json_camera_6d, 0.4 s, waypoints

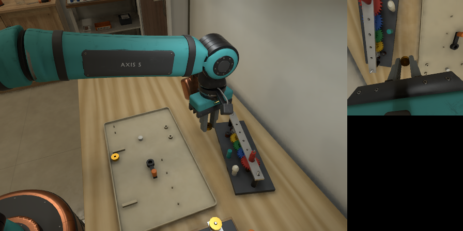R 103 28 658, 3 73 68, -87 36 -34, 22. Camera 1381, -4 -73 -69
{"arm": {"position": [0.103, 0.028, 0.658], "rotation": [0.493, 0.582, -0.647, -0.870, 0.358, -0.340], "gripper": 0.022}}

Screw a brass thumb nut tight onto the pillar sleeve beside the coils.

{"arm": {"position": [0.178, -0.030, 0.699], "rotation": [0.631, 0.512, -0.583, -0.775, 0.451, -0.442], "gripper": 0.000}}
